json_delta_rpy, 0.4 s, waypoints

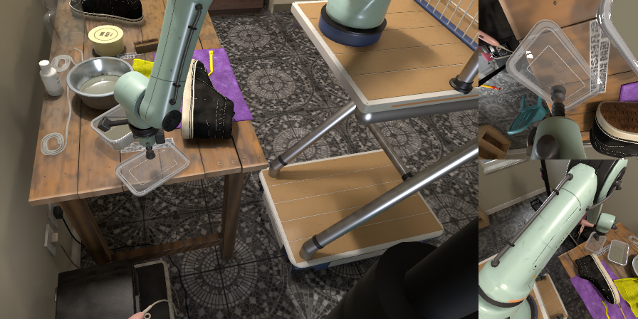R 834 108 47, 0 0 -100, 0 -100 0, 40. Camera 805 705 730, -21 -61 -77, -97 25 7

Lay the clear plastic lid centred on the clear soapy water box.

{"arm": {"position": {"x": -1.3, "y": 4.3, "z": -35.4}, "rotation": {"roll": 0.0, "pitch": -0.1, "yaw": 0.0}}}
